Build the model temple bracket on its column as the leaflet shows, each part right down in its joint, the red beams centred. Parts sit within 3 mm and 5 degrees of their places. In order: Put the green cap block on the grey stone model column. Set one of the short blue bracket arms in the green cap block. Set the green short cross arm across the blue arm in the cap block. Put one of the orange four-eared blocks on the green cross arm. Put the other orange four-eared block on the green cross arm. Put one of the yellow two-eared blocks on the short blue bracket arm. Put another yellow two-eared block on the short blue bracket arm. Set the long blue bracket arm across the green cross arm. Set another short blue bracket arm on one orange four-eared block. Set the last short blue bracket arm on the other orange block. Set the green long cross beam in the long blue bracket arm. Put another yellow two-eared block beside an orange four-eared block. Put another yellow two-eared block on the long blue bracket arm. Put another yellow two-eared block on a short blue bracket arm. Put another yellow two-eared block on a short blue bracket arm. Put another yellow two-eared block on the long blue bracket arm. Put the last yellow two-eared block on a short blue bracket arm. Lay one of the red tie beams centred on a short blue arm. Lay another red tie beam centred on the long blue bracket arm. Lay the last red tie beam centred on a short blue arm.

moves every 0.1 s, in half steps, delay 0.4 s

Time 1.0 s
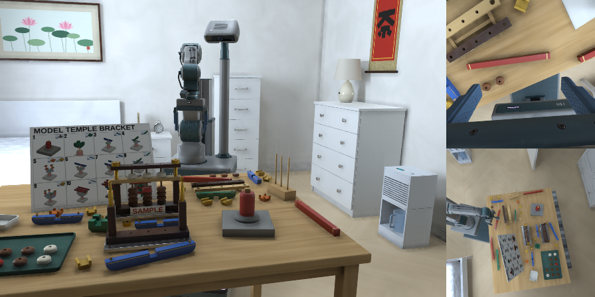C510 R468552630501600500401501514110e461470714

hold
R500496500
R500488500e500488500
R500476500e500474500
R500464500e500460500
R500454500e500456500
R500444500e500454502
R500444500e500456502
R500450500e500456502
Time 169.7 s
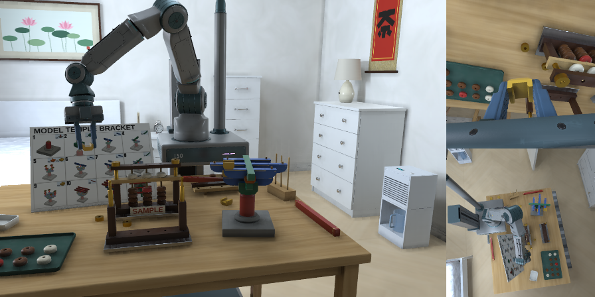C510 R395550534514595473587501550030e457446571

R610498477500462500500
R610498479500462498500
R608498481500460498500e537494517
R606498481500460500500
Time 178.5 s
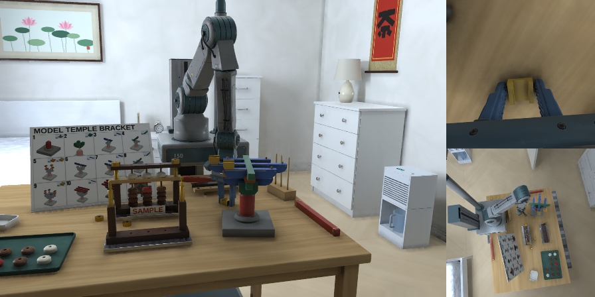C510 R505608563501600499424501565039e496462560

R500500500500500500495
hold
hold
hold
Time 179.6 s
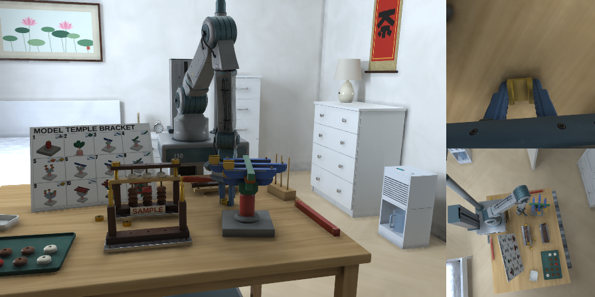C510 R505607563501600499424501565030e496461560

R500416502500518500500
R500406502500526500500
R500398500502532500500
R498398500502536502500e499452626
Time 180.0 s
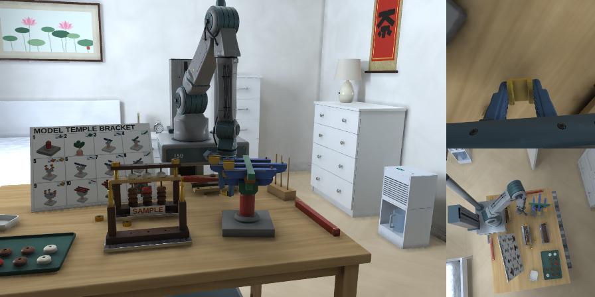C510 R505597563501600499425501566030e499451572

R499400494500538502500e479460609
R501404490500540502500
R500408478500540502500
R499412464502540502500
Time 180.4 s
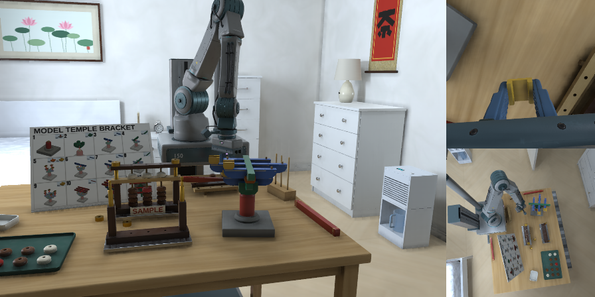C510 R505578563502600499437502578030e503438597

R501422442500538500500
R501436422500538500500
R500462408500534502500
R500488404500530502500
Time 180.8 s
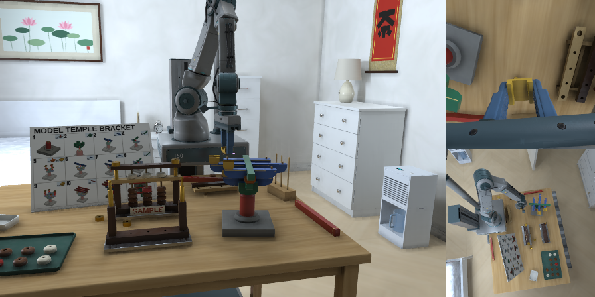C510 R505558561501600499460501592030e496430615

R501510414500524500500
R500520428498518500500
R499530448498510500500
R499536466
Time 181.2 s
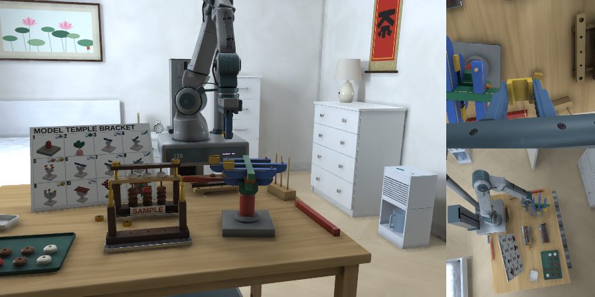C510 R505545547501600500486500599030e497431615

R499536484
R500528496
R500516500
hold
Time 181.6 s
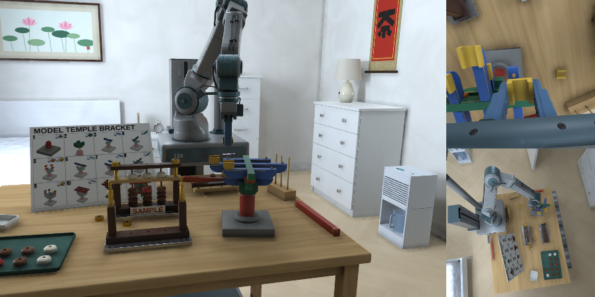C510 R505549532500600500499500600030e508438603

hold
hold
R498502502
R498504500
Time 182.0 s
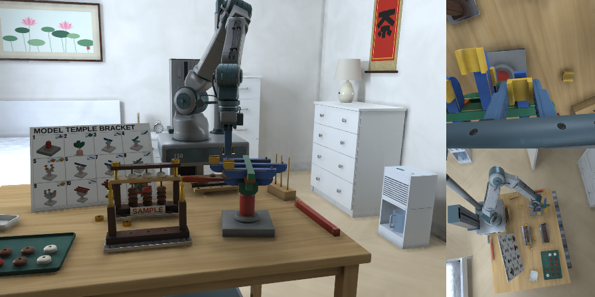C510 R505555530500600499499501600030e511441599

R500506500
R500506500
R500508500
R500508500
R500508500
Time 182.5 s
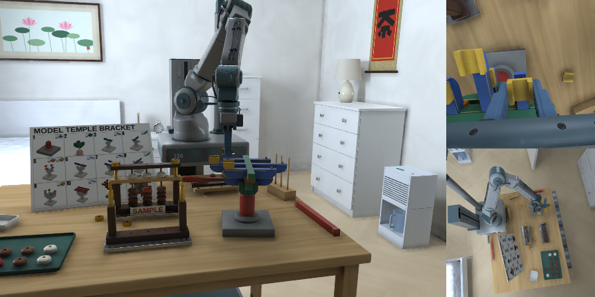C510 R505555530500600499499501600030e511441599

R500506500
R498506500
R500508500
hold
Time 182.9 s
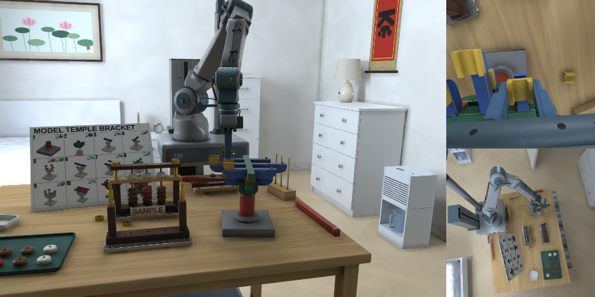C510 R505557530500600499499501600030e512442598

hold
hold
R498500500500500502515
R498500500500500502513
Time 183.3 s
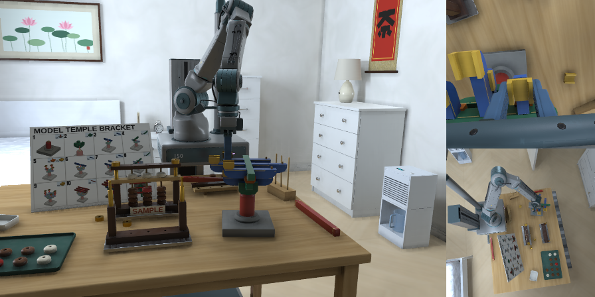C510 R505558530500600499499501600030e512442597

R500500500500500500500
hold
hold
hold
R500488500
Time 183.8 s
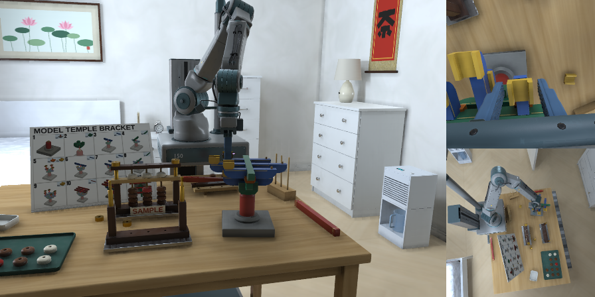C510 R505559530499600499499501600043e512443597

R500476500
R500460500
R502452504500496500500e487482529
R510450521500488500500
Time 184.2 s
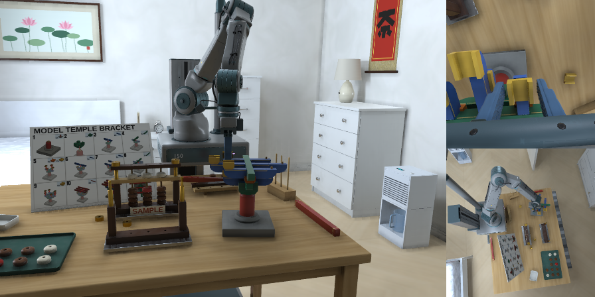C510 R505558530500600499499501600043e512442597

R523458540500478500500
R533472559500470500500
R538486566500464500504
R538498568500462500500
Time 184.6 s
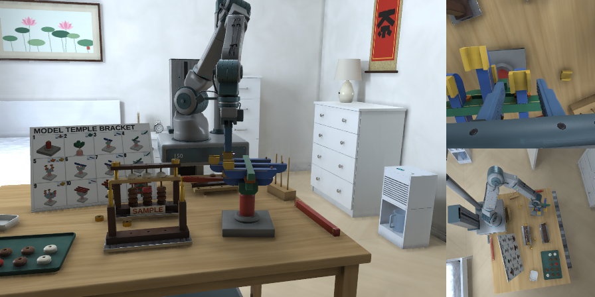C510 R505550530500600499497501600043e510440601

R535506563500460500500
R531512559502460500497
R531516555502460500500
R530520551500462500500
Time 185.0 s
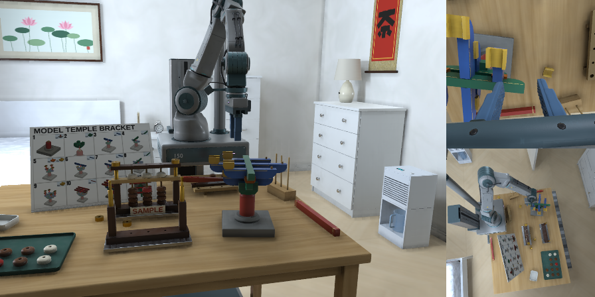C510 R512545542500600499475501597047e503434611

R526526546500462500500
R521536540500462500500
R519544534502460500500
R518550530502460500500
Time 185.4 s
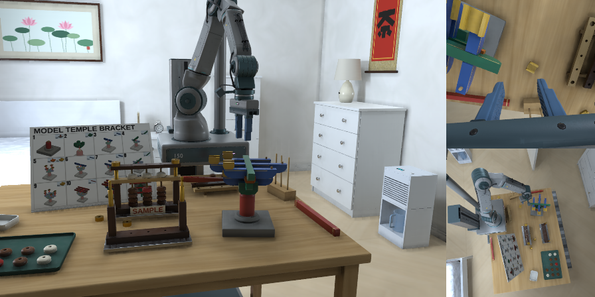C510 R519548554500600499449501586044e498431617

R514552523500462498500
R508556519500462498500
R505560514500460500500
R503564510500460500500
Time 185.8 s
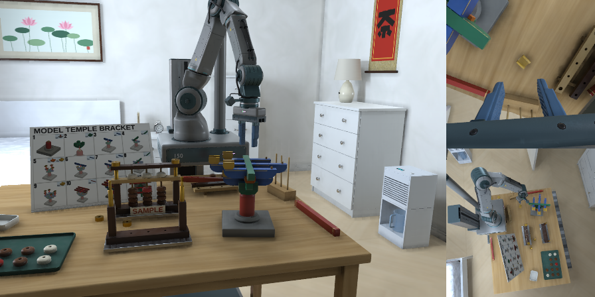C510 R523555562500600500428500569044e500431618

R503568506500462500504
R502572502500462500500
R500576502500462500500
R500578500500466498497
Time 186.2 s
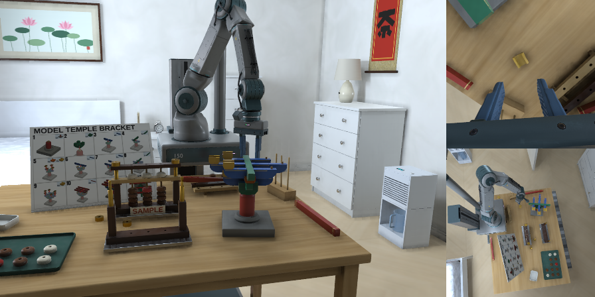C510 R525568566500600500411501546044e506435613

R500576500500472498500
R500566500500482500500
R500556500500490500500
R500542500
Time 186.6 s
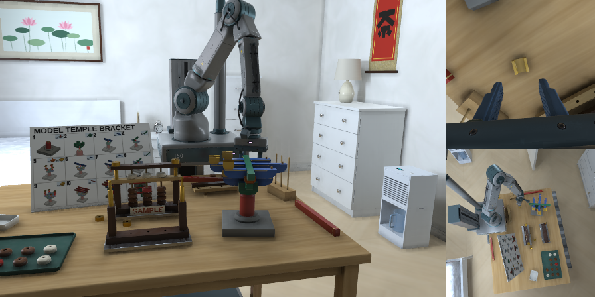C510 R526583567500600500402500521048e513441601

R500532500
R500518500
hold
hold
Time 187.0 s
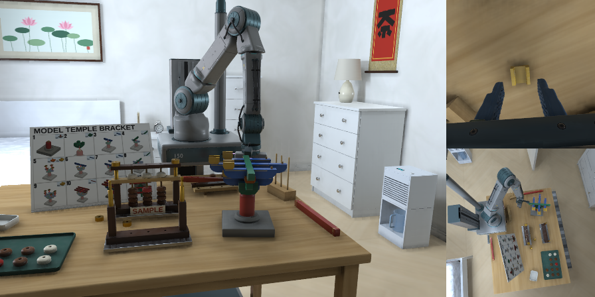C510 R525596567500600500400500509045e517450587

hold
R500508500
R500516500500500500503
R500524500
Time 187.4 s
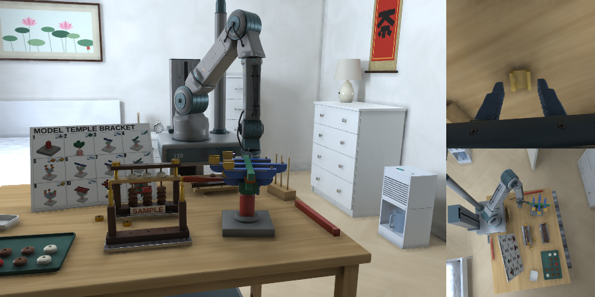C510 R525599567501600500400501509045e517454582

R500524500
R500524500500500500495
R500522500
R500520500
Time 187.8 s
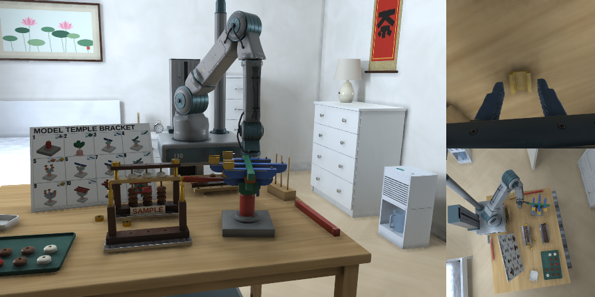C510 R525601567501600500400501509049e517455580

R500516500
hold
hold
hold
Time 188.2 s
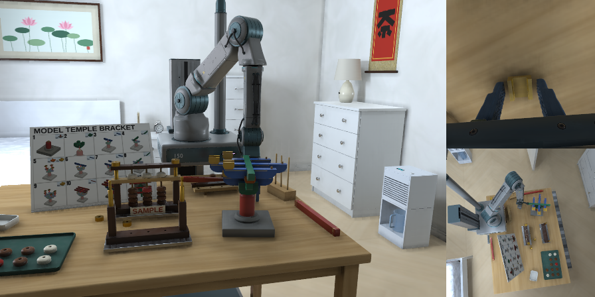C510 R525606567501600500400501510043e518459576

R500500500500500500495
hold
hold
R500500500500500500495
hold
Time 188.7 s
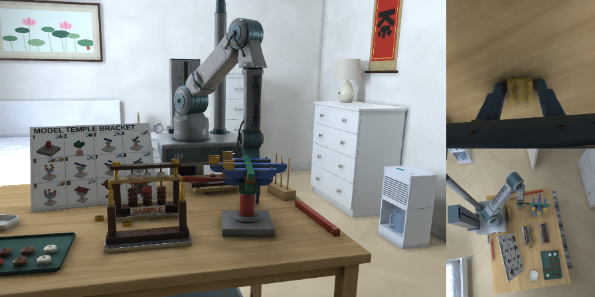C510 R526608567501600500400501509043e518461574

R500500500500500500495
hold
R498500500500500500495
hold
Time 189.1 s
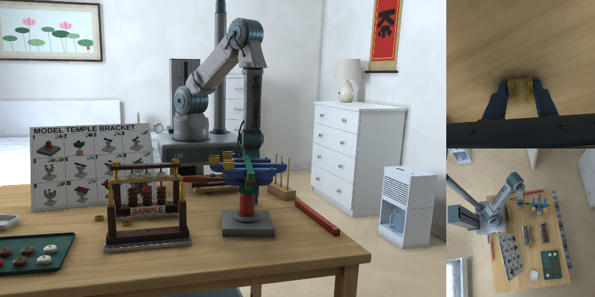C510 R526608567501600500400501509033e518461574

hold
hold
hold
R500486500
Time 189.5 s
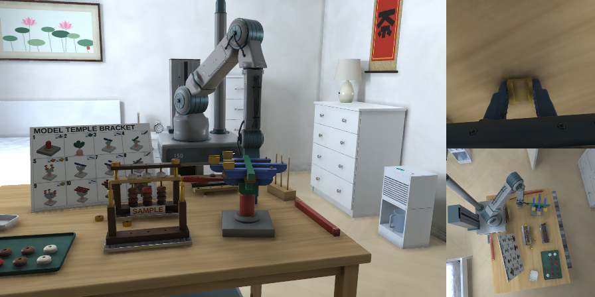C510 R526608567501600500400501509030e518461574

R500472500
R500458502
R500448502500502500500
R500436500500508502500
R500426500500514502500e499446586
R500414500500520500500e492444598
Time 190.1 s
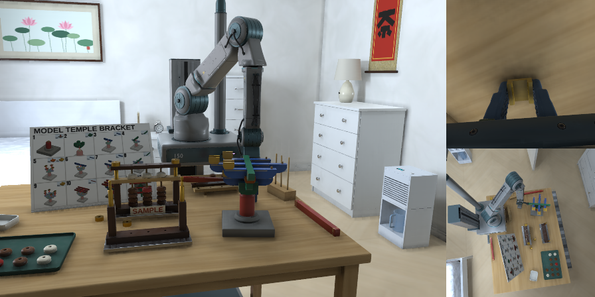C510 R525605567501600500400501509030e518459576

R498404500500528500500e481442603
R498400500500534500500
R498402500500538502500
R501408494500540502500
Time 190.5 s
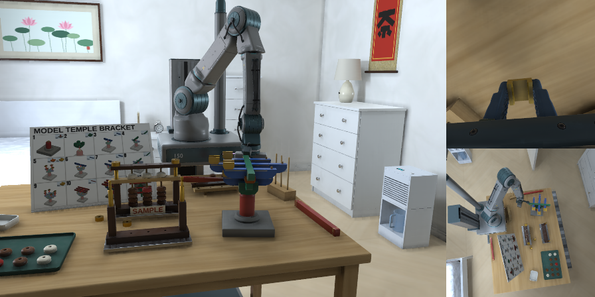C510 R525593567500600500401500514030e517449589

R501412488500540500500
R504418478500540500500
R505424468500540500500
R506436454500540502500
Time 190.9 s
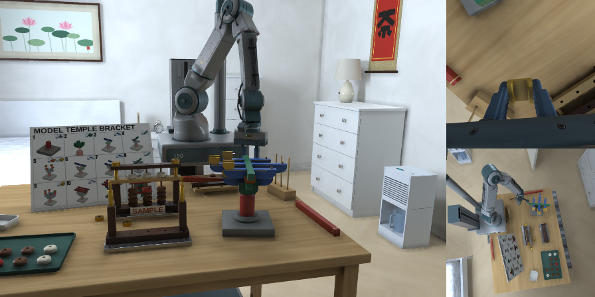C510 R525573567501600500407501536030e511438609

R507446444500540500500
R510460435500540500500
R510470427500538500500
R513482423500538500500
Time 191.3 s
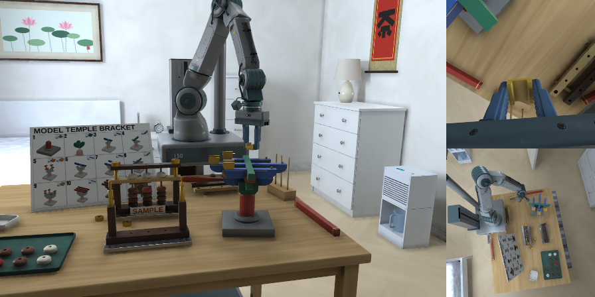C510 R526556563501600500421501561030e502432618

R513490419500540500500
R511496417500540500500e558540459
R512498413500538500500e556544455
R514498409500538500500e551546446
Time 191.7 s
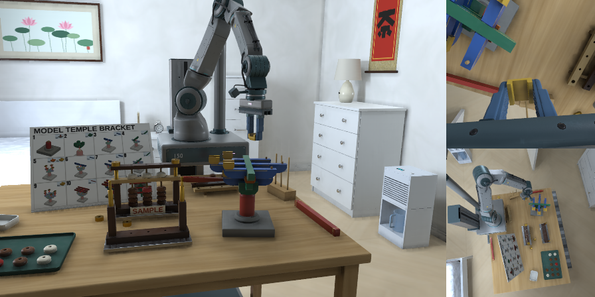C510 R528546550501600500441501580030e505434616

R514500405498538500500e545548440
R514502403498536498500e540552435
R514506405498534498500
R511512415498528500500
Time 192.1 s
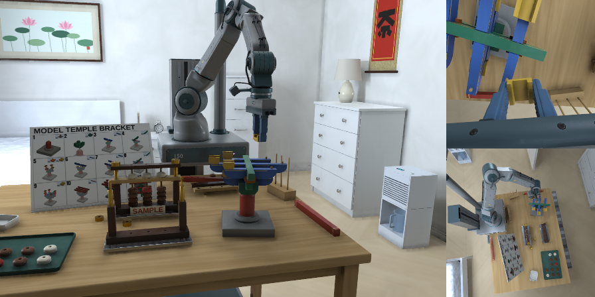C510 R530545533500600500465500594030e516441608

R510518427500520500500
R509526445
R505532460498504498500
R504532478
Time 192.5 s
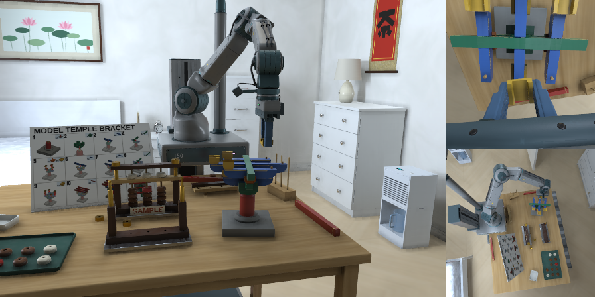C510 R533545513501600500490500600030e525452594

R501526490
R500516498500500500500
hold
hold
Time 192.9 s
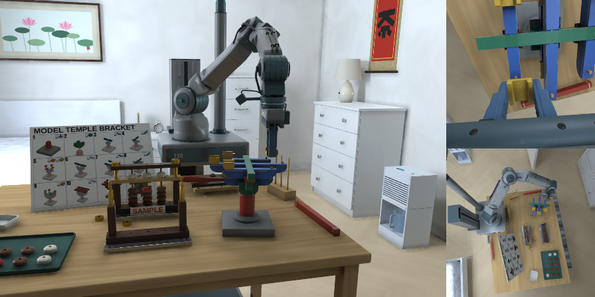C510 R535550501501600500500500600030e527461584

hold
R500502500
R500506502500500502500
R500508502
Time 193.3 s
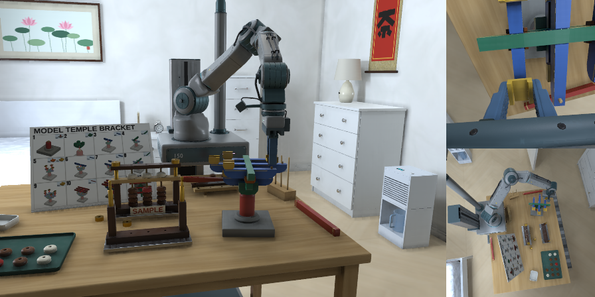C510 R535554500501600499500501600030e528463582

R500506500
R500506500
R500508500
R500508500
R498506500
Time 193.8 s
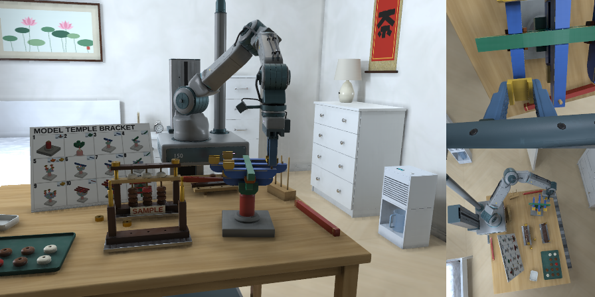C510 R535555500500600499500501600030e528463582

R498506500
R500506500
R500506500
R500504500
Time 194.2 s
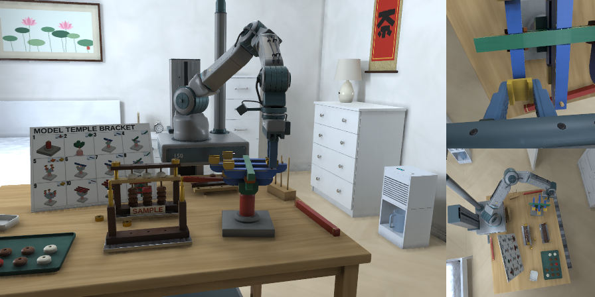C510 R535557500500600499500501600030e529464582

hold
hold
R500500500500500500514
hold
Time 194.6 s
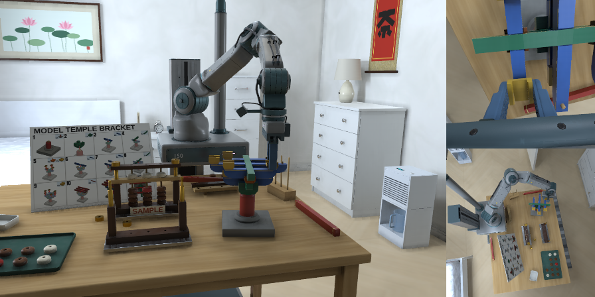C510 R535558500500600499500501600030e529465581

hold
hold
hold
hold
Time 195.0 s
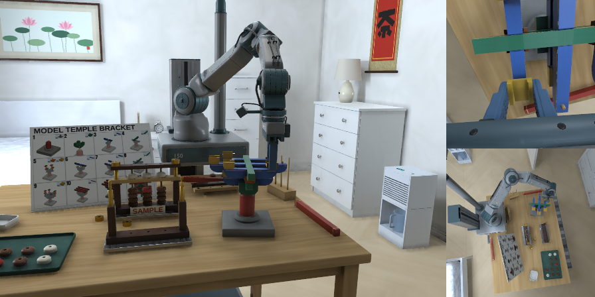C510 R535558500500600499500501600038e529465581

R498488500
R498476500
R500462500
R502454504500498500500
R506450521500496500500
R514454541500494500500e498468544
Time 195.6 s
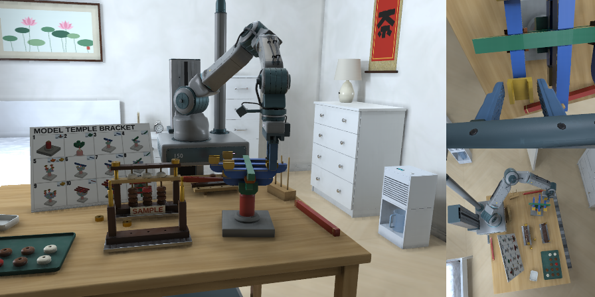C510 R535557500500600499500501600044e529464581

R523468564500490500500e503464558
R529484581500488500500e502462568
R532496593500486500500
R534502599500484500500
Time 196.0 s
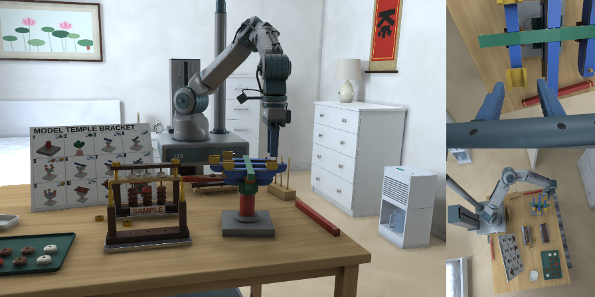C510 R535548502501600499498501600044e527460585

R533508601502482500500
R533510601502482500500
R534510599502482500500
R536508599500480500500
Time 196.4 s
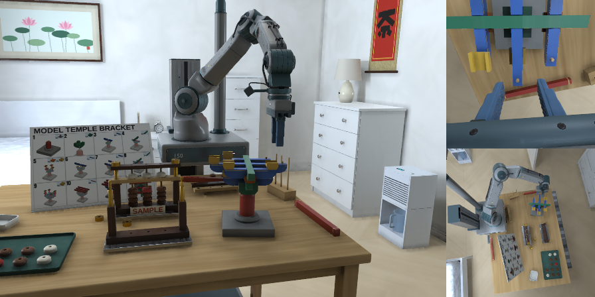C510 R542545519501600499490501599044e527452598

R536508599500478500500
R533508601500478500500e483482561
R533508601500478500500
R531508603500476502500
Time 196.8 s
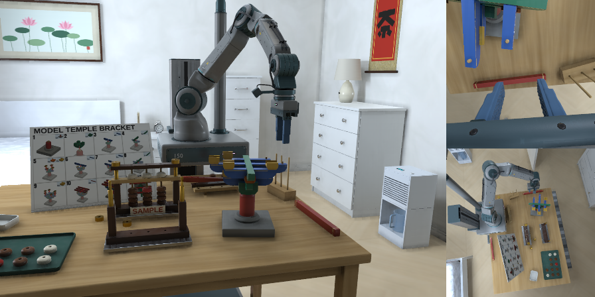C510 R549547540501600499477501597044e524445612

R529508605502476500500
R523512604502476500500
R519514604500476500500
R513518608500476500500
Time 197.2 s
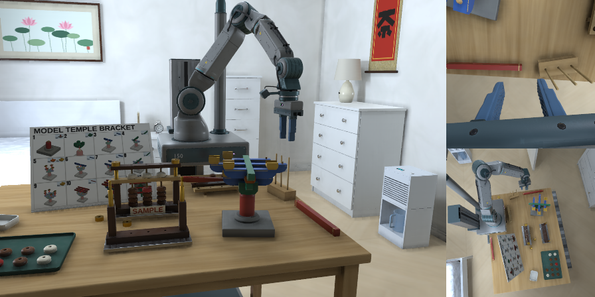C510 R556548560501600499462501592044e521441624

R507520607500476500500
R499522604502476500500
R493524604502478500500
R485524603500478500500e475492534
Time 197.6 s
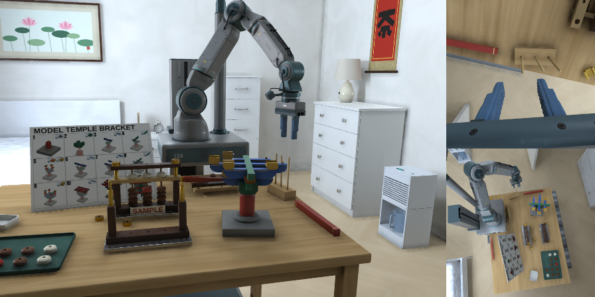C510 R561551582501600499446501584044e515438633

R479526603500478500500e475494534
R473530598500478500504e479496530
R474540594502480500500
R474548590502480500497
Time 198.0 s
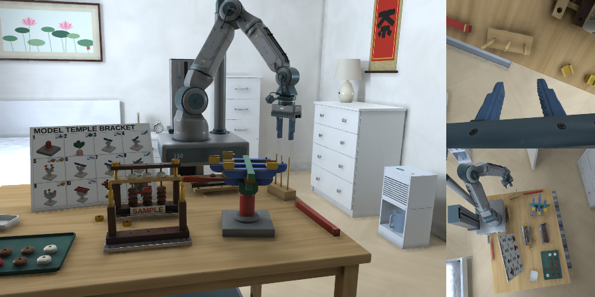C510 R561556604501600500433501575044e510435640

R477562582500482500500
R478574570500484500500
R482586549500486500500
R487588529502488500500
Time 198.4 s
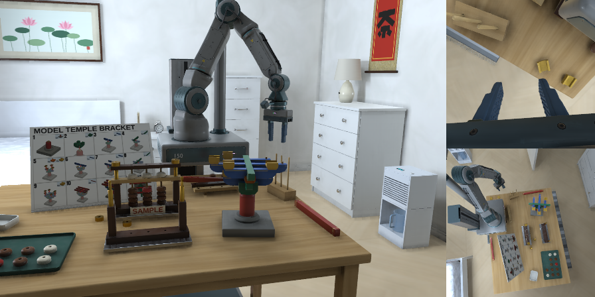C510 R556563624501600500423501563048e506435647

R493584511502490500500
R496574504502492500500
R496564500
R496554500500498498500
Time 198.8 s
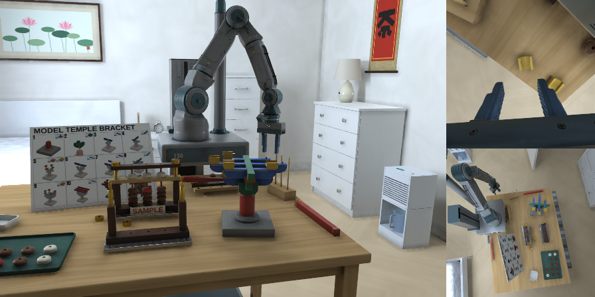C510 R552579637501600499416501554045e513440652

R496542498
R496530498
R498516500
hold
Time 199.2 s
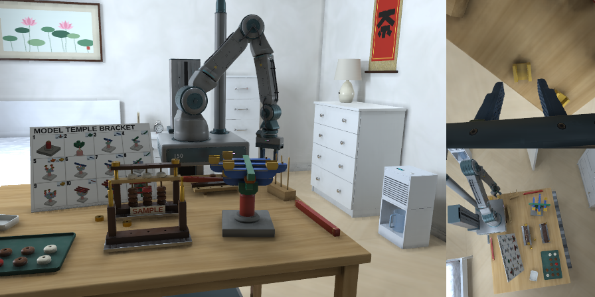C510 R551594638500600500414500550045e528449647

hold
hold
R498508500500498502503
R498516502
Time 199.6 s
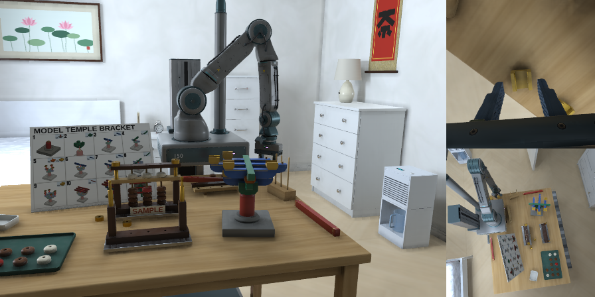C510 R551599638501600500413501550045e535453641

R498524502500500502495
R498526502
R500526500
R500522500
R500518500
